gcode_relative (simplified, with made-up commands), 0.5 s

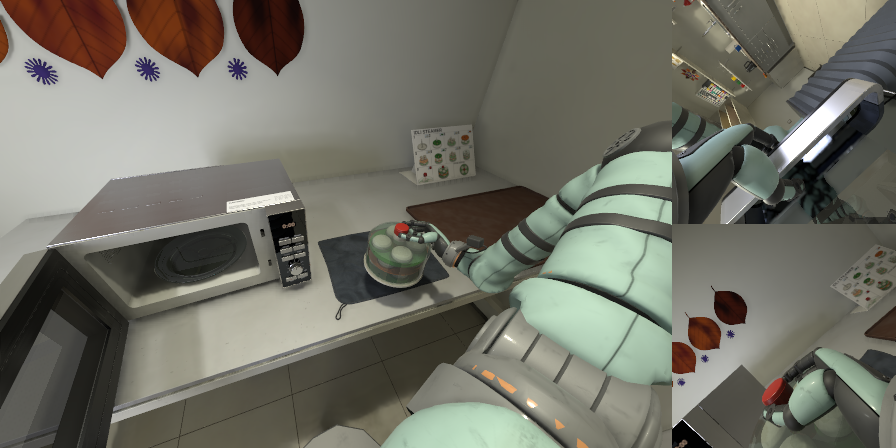R 316 -470 1215, 74 68 1, 68 -74 0, 18, tips 13 18 104, 13 59 105, 5 38 53. L 279 288 1159, -6 -100 -7, 100 -6 1, 25, tips 13 -21 104, 17 -58 105, 3 -58 105. Base. Head -38 36. Camera 64 -56 1568, 63 -50 -59, -62 -79 0

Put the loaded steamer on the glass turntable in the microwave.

T1 G91 G1 X14.8 Y98.3 Z-0.5 A0.3 B0.1 C13.2 S2.8
T2 G91 G1 X0.1 Y0.4 Z-0.1 A0.0 B0.0 C0.0 S24.4
